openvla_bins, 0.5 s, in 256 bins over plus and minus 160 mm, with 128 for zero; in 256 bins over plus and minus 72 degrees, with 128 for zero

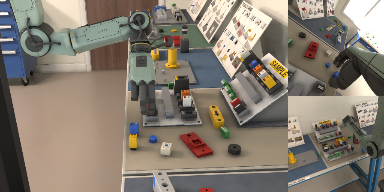R 12 27 1132, 3 90 43, -3 43 -90, 53, tips 19 20 148, 31 92 150, 8 92 150, -13 48 79. Base. Camera 595, -3 -91 -42

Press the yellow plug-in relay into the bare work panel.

95 189 79 129 129 129 116 128 128 128 128 128 128 128 128 128 128 128 128 128 128 128
